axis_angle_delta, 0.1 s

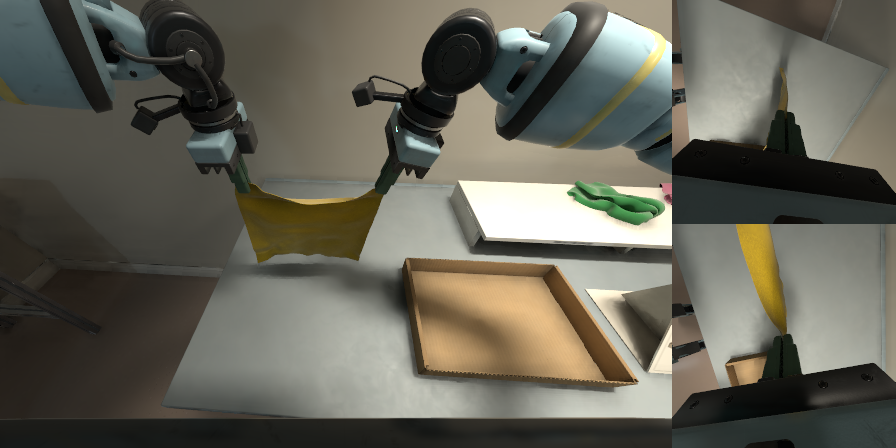R 510 -83 317, 13 25 -96, 99 -2 13, 2. L 513 165 317, 14 0 -99, 99 -1 14, 2. Base. Head 0 46. Camera 165 0 572, 70 0 -72, 0 -100 0

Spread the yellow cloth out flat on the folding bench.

right position: -3.2 -0.2 -0.2; rotation: -0.24 0.96 0.12 4.2; gripper: 0.2
left position: -3.2 -0.1 -0.2; rotation: 0.00 1.00 0.00 4.5; gripper: 0.0
base: 0.0 0.0 0.0
